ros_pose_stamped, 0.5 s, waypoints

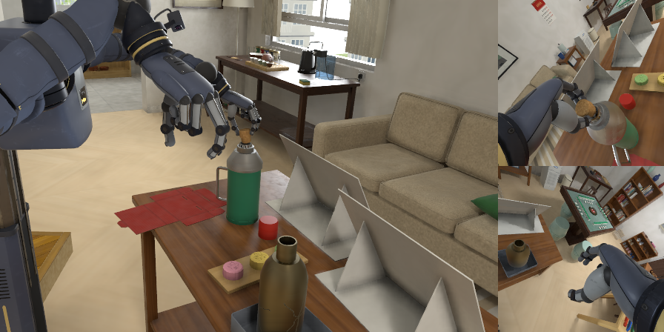R 350 -481 522, 0 0 -100, 79 -61 0, 65, tips 15 7 124, 24 86 126, 6 86 126, -10 40 66, -22 39 60. L 577 207 314, 17 -8 -98, -91 38 -19, 30, tips 15 -23 124, 24 -69 125, 6 -68 125, -10 -43 56, -22 -42 51. Camera 297 -1121 749, 20 90 -38, 98 -20 5
right_pose: {position: {x: 0.3501, y: -0.4814, z: 0.5220}, orientation: {x: 0.897, y: 0.443, z: -0.003, w: 0.001}}
right_gripper: {position: 0.0645}
right_thumb: {thumb_x: 0.0148, thumb_y: 0.0069, thumb_z: 0.1245}
right_index: {index_x: 0.0235, index_y: 0.0863, index_z: 0.1255}
right_middle: {middle_x: 0.0064, middle_y: 0.0865, middle_z: 0.1256}
right_ring: {ring_x: -0.0097, ring_y: 0.0402, ring_z: 0.0658}
right_little: {little_x: -0.0217, little_y: 0.0394, little_z: 0.0596}
left_pose: {position: {x: 0.5773, y: 0.2074, z: 0.3142}, orientation: {x: -0.552, y: 0.829, z: -0.082, w: 0.047}}
left_gripper: {position: 0.0301}
left_thumb: {thumb_x: 0.0155, thumb_y: -0.0233, thumb_z: 0.1240}
left_index: {index_x: 0.0243, index_y: -0.0692, index_z: 0.1250}
left_middle: {middle_x: 0.0062, middle_y: -0.0676, middle_z: 0.1252}
left_ring: {ring_x: -0.0099, ring_y: -0.0431, ring_z: 0.0562}
left_little: {little_x: -0.0218, little_y: -0.0417, little_z: 0.0507}

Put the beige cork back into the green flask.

right_pose: {position: {x: 0.3510, y: -0.4821, z: 0.5215}, orientation: {x: 0.897, y: 0.443, z: -0.003, w: 0.001}}
right_gripper: {position: 0.0642}
right_thumb: {thumb_x: 0.0149, thumb_y: 0.0072, thumb_z: 0.1244}
right_index: {index_x: 0.0240, index_y: 0.0863, index_z: 0.1255}
right_middle: {middle_x: 0.0065, middle_y: 0.0859, middle_z: 0.1256}
right_ring: {ring_x: -0.0098, ring_y: 0.0407, ring_z: 0.0653}
right_little: {little_x: -0.0214, little_y: 0.0395, little_z: 0.0589}
left_pose: {position: {x: 0.5781, y: 0.2066, z: 0.3074}, orientation: {x: -0.657, y: 0.753, z: -0.039, w: 0.016}}
left_gripper: {position: 0.0156}
left_thumb: {thumb_x: 0.0180, thumb_y: -0.0454, thumb_z: 0.1180}
left_index: {index_x: 0.0224, index_y: -0.0572, index_z: 0.1220}
left_middle: {middle_x: 0.0059, middle_y: -0.0582, middle_z: 0.1217}
left_ring: {ring_x: -0.0101, ring_y: -0.0425, ring_z: 0.0559}
left_little: {little_x: -0.0214, little_y: -0.0417, little_z: 0.0506}
